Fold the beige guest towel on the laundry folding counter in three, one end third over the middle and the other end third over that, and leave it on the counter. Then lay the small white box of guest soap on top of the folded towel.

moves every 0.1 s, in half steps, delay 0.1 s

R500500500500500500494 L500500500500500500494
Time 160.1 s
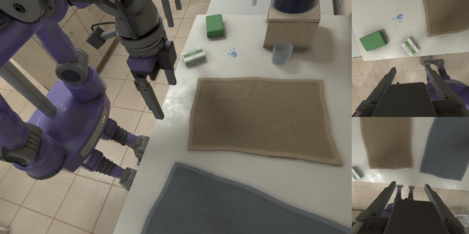C557 R479591316500600500472500404080e382558317 L480605411500600500472500404080e377549401

R502514500498500494500 L504510488498500494500
R506538500495498482485 L511528472495498482486
R508558500495496472500 L516542457495496472500
R508570500493494466491 L520550447493494466491
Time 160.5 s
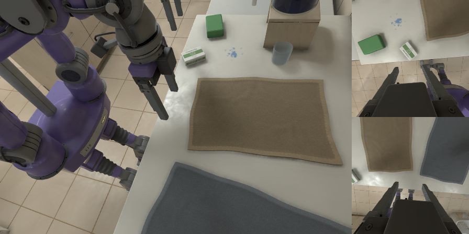C557 R480596316509600498473500404065e376556317 L481609407509600498473501404065e374549401

R510576498491494464500 L524554443491494464500
R510578500493496464491 L526556443491496462492
R510578500493496462500 L526556441491496462500
R510578500493494462492 L526556441491494462491
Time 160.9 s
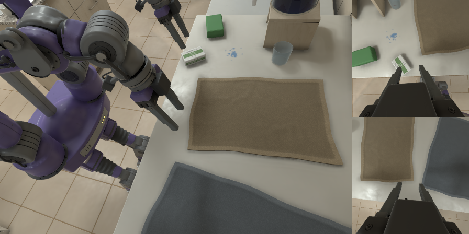C557 R482613316534594493477501403047e358550317 L487621395535594493477501403048e363549402

R512578500491494464500 L526556443493494464500
R512578500491496464493 L524556443493496464493
R510574500493496466500 L524552445491496464500
R508566500493496468496 L520548449491496468496
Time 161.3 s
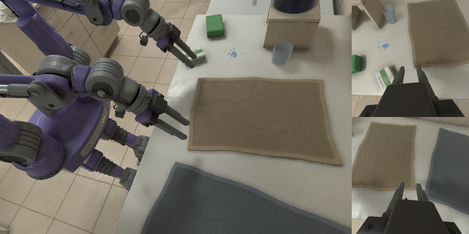C557 R484632316561578489482501402032e348549316 L493634381562578490482501402032e359549406

R506554500495496474500 L516538457493498474500
R506542500495496480500 L513530467495498480500
R504526500498498488500 L509520480498498488500
hold
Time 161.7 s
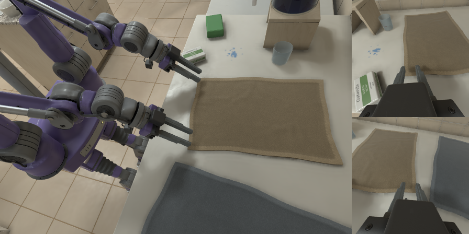C557 R486641316573568488484500401028e350549316 L495641374573568488484500401028e363549407

R500502500
L500500500500500500500
L500500500
hold
R502508500 L500508502
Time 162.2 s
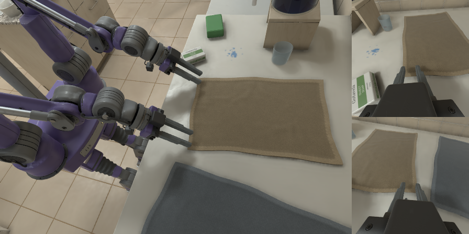C557 R486641316573567488484500401028e351549317 L496641374573567488484500401028e365549407

R502524500 L500524502
R502530500 L502530502
R502528500 L502526500
R502520500 L500520500
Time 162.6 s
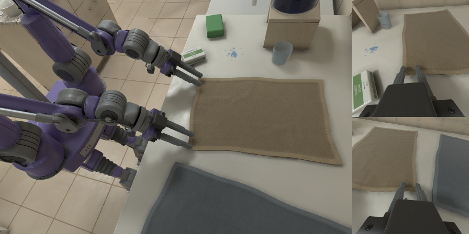C557 R486645316573567488484500401028e354550317 L496645374573567488484500401028e368549406

R500512500 L498514500
R500510500
R500510500500500502491 L500510500500500502491
R500510504 L498510498
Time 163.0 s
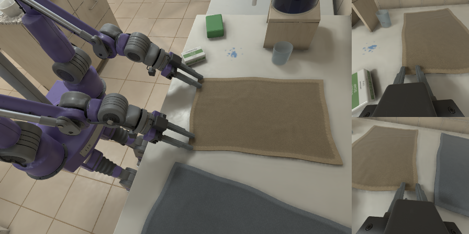C557 R486647316574566488484500401028e356550317 L496647374574566488484500401028e370549405

R502510508500500502490 L498510492500500504490
R502510512500500504490 L498510488500500504490
R505510516500500504491 L499510484500500504491
R505510514500500504493 L499510486500500502493
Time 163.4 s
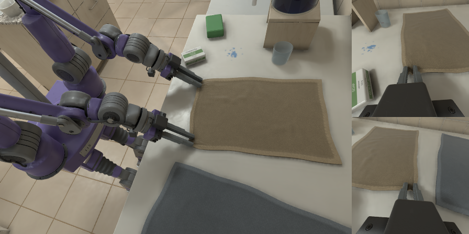C557 R486647318574566488484500401009e356550317 L495647372574566488484500401009e370549405

L500510490500500502495
L502510496
hold
hold
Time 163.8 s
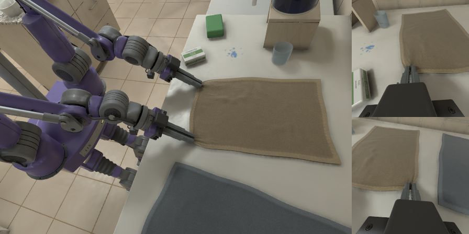C557 R486647319574566488484500401005e357550317 L495647371575566488484500401004e370549405

hold
hold
hold
hold
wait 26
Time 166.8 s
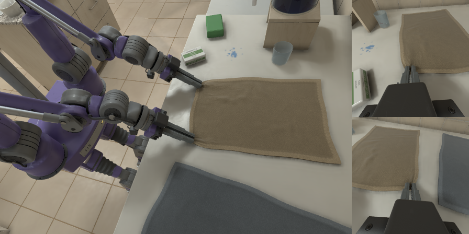C557 R486647319574566488484500401005e357550317 L495647371574566488484500401004e370549405

hold
hold
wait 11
L504510498500500504490
hold
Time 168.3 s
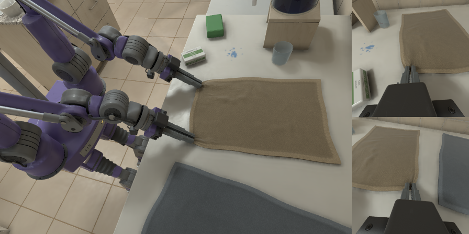C557 R486647319574566488484500401005e357550317 L495647371574566488484500401004e370549405

R502504502 L502504498
R500494502 L500494500
R496484504 L496484500
R490474504500500500495 L490474500
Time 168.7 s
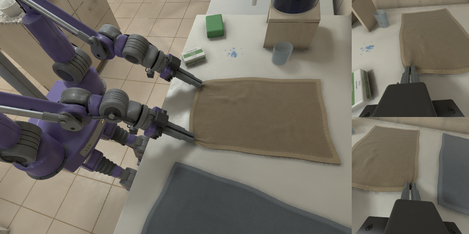C557 R486646319573567488484500401005e356550317 L495646371573567488484500401004e369549406

R488478502 L488476500
R492488500
R500498500
hold
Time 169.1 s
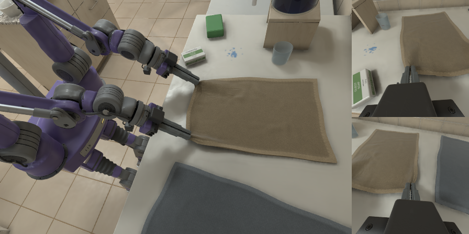C557 R485642319573567488484500401003e351549316 L493642371573567488484500401004e364549407

hold
hold
hold
hold
R472498505500500504500 L472498505500500502500
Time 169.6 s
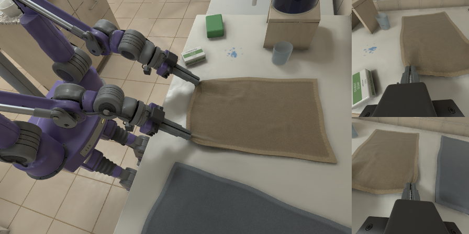C557 R485642319573567488484500401003e351549316 L493643371573567488484500401004e365549407

R442496510502500506500 L442496510500500506500
R418494513502500508500 L417494515500502508500
R408494514500502508500 L409492518502502510500
R407492516500502510500 L407492518502500512500
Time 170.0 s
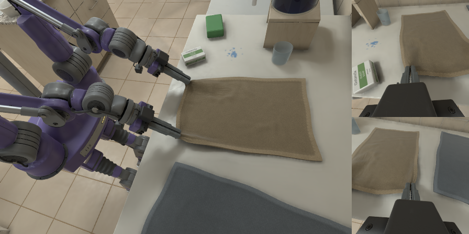C557 R474642321571570489484500401003e341549315 L483642373571570488484500401004e354550412

R409490516502500512500 L411490518502500512500
R424486511503500514500 L425486515503500514500
R444480506503500516500 L444480512503500518500
R474474503503500518500 L474474507503500520500
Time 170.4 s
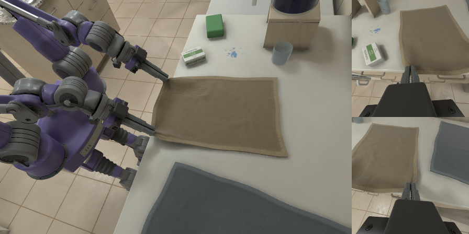C557 R454639324564576489483500401003e319553310 L462639377563577490484500401003e332558422

R496470498505500520500 L496470502503500522500
R514470495505500522500 L514470499505500522500
R526472493503500520500 L526474499505502522500
R534478493503500522500 L536480497505500524500
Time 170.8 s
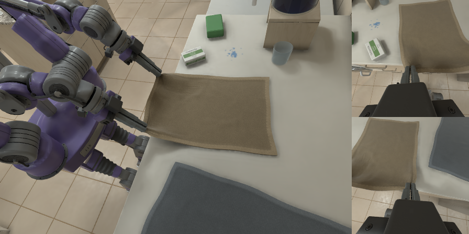C557 R453633324553584491483500401003e321552311 L461633377552585491484500401003e334557419

R540484492505500524500 L542484494505500526500
R552490490505500528500 L552488492505500530500
R560494488505500530500 L560492490505500534500
R566498487505500532500 L566498489507500534500
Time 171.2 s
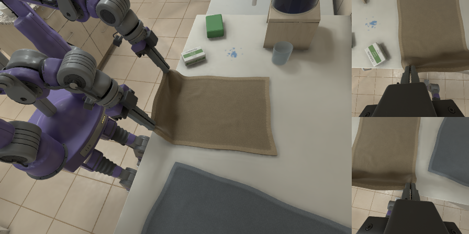C557 R463629322535594494484500401003e343549316 L472629376531595494483500401003e358549409

R568502487505500532500 L568502489507500534500
R564504489505500532500 L564504489505500534500
R560506490505500532500 L560506490505500534500
R558510490505500530500 L558510492507500532500
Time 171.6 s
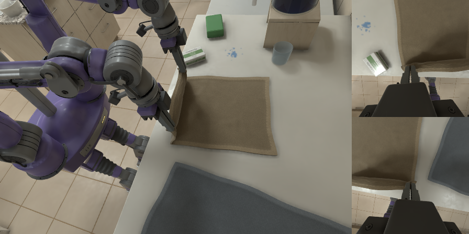C557 R475629320514599498484500401003e363551317 L484629374509600498483500401003e379550402

R556512490505500530500 L556512492507500532500
R552514490503502530500 L552514492505500532500
R550516492503500528500 L548518492505500532500
R552524492505500526500 L552526492505500528500
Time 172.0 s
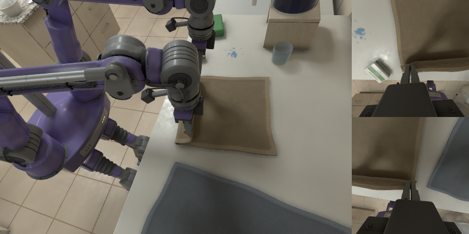C557 R487632318491600501483500401003e389562317 L496631372485599503483500401003e405558396

R556532490505500522500 L556532490505500524500
R548534490503500518500 L548532490505500520500
R534528493503500514515 L534528495503500514515
R518516491 L518516503500500508500
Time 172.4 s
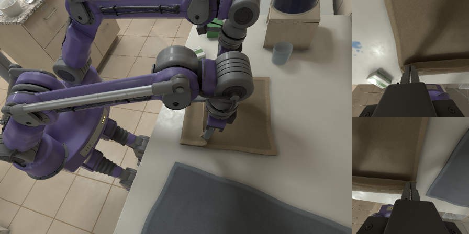C557 R498638316474597504483500401003e410582316 L507638370466594506484500401003e427574391

R506506488500500502528 L510506510500500502524
R501502486 L507502514
R503502486500500500514 L509502514500500500505
R504502490 L506502510
